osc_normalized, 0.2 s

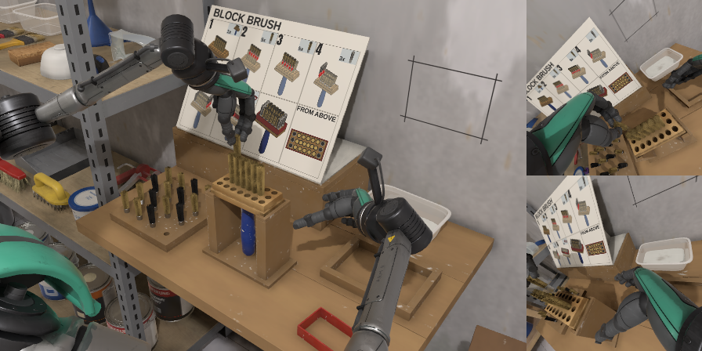R 615 -166 147, -19 86 -47, 98 13 -17, 96, tips 15 -12 123, 21 106 124, 4 106 125, -12 107 122, -28 104 102. L 595 -2 252, 0 0 -100, -100 -1 0, 5, tips 14 -37 125, 23 -57 125, 6 -56 126, -10 -43 56, -22 -42 51. Base. Camera -27 -575 692, 66 54 -53, 63 -78 -1

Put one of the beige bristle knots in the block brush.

[0.000, 0.000, 0.000, 0.000, 0.000, 0.000, -1.00, 0.000, 0.000, 0.000, 0.000, 0.000, 0.000, 0.000, 0.000, 0.000, 0.000, 0.000, 0.000, 0.000, 0.000, 0.000, 0.006, -0.017, -0.003, 0.000, 0.000, 0.000, 1.00, 0.000, 0.000, 0.000, 0.000, 0.000, 0.000, 0.000, 0.000, 0.000, 0.000, 0.000, 0.000, 0.000, 0.000, 0.000, 0.000, 0.000, 0.000]
